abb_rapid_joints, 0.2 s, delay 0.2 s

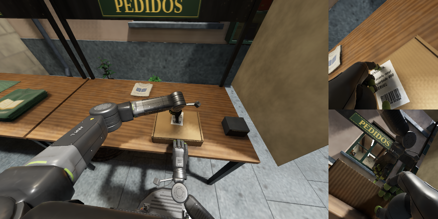R joints -11 13 -50 103 81 50 -80, 367 -22 871, 84 5 -54, 54 1 84, 21, tips 15 29 124, 21 65 125, 4 65 125, -12 66 121, -28 68 110. L joints 70 10 -83 77 44 -79 71, 529 -22 914, -17 -2 -98, -98 -4 17, 48, tips 16 -17 106, 22 -116 119, 6 -44 74, -10 -40 66, -22 -39 59. Torso joints 368. Base. Camera 72 9 1462, 69 8 -72, 11 -99 0
T_ROB_R: MoveAbsJ [-10.9,13.2,-50.4,103.1,80.7,49.7,-80.2], vmax, fine, tool0;
T_ROB_R: g_MoveTo 20.6;
T_ROB_R: Set_thumb [14.9,29.1,124.3];
T_ROB_R: Set_index [21.2,64.7,125.2];
T_ROB_R: Set_middle [4.2,64.7,124.9];
T_ROB_R: Set_ring [-12.4,65.5,121.4];
T_ROB_R: Set_little [-27.5,67.7,109.5];
T_ROB_L: MoveAbsJ [69.8,10.0,-82.8,76.7,44.4,-78.6,71.4], vmax, fine, tool0;
T_ROB_L: g_MoveTo 47.6;
T_ROB_L: Set_thumb [15.9,-17.3,106.4];
T_ROB_L: Set_index [21.6,-115.9,119.0];
T_ROB_L: Set_middle [6.1,-43.8,74.4];
T_ROB_L: Set_ring [-10.2,-40.2,66.4];
T_ROB_L: Set_little [-21.7,-38.5,59.5];
Set_torso [368.5];
Set_base [0.0,0.0,0.0];

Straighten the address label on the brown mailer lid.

T_ROB_R: MoveAbsJ [-10.8,13.2,-50.3,103.1,80.9,49.5,-80.3], vmax, fine, tool0;
T_ROB_R: g_MoveTo 23.0;
T_ROB_R: Set_thumb [14.9,29.0,124.3];
T_ROB_R: Set_index [21.3,64.4,125.4];
T_ROB_R: Set_middle [3.2,69.7,126.9];
T_ROB_R: Set_ring [-12.4,65.4,121.4];
T_ROB_R: Set_little [-27.4,67.6,109.5];
T_ROB_L: MoveAbsJ [69.2,9.6,-83.1,75.8,43.9,-77.9,71.4], vmax, fine, tool0;
T_ROB_L: g_MoveTo 48.1;
T_ROB_L: Set_thumb [15.8,-16.9,106.2];
T_ROB_L: Set_index [21.5,-115.9,119.0];
T_ROB_L: Set_middle [6.1,-43.9,74.8];
T_ROB_L: Set_ring [-10.2,-40.1,66.8];
T_ROB_L: Set_little [-21.5,-38.5,59.5];
Set_base [0.0,-0.1,0.0];
